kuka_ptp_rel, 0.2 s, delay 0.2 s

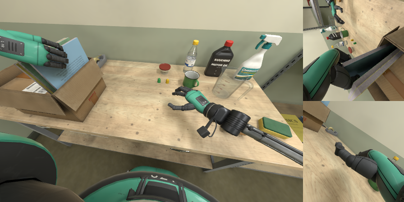R joints 23 64 -48 132 14 -23 46, 429 -67 71, 41 40 -82, 63 52 57, 19, tips 92 66 76, 21 100 126, 4 100 125, -12 100 122, -29 98 105. L joints -47 66 80 126 -72 72 86, 387 403 268, 75 21 -62, -7 97 24, 15, tips 16 -32 124, 22 -62 125, 4 -60 125, -12 -60 121, -28 -61 109. Torso joints 304. Camera 107 13 455, 63 11 -77, 16 -99 -1

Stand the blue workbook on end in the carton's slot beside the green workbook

R: GRIP(18.7)
L: PTP_REL {A1 0.67, A2 0.03, A3 1.05, A4 -0.55, A5 0.73, A6 1.58, A7 0.03}
L: GRIP(18.1)
